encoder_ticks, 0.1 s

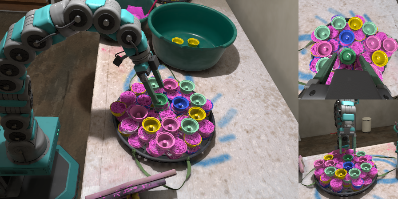R joints -7 3 4 14 -18 30 19, 583 -59 875, 45 -16 -88, -33 -94 0, 70. Torso joints 180. Camera 454 -665 1475, 12 68 -72, 99 -7 10
1970,2082,2089,2204,1843,2385,2267,70,180

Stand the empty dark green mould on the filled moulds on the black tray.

1963,2074,2081,2195,1851,2406,2267,80,180
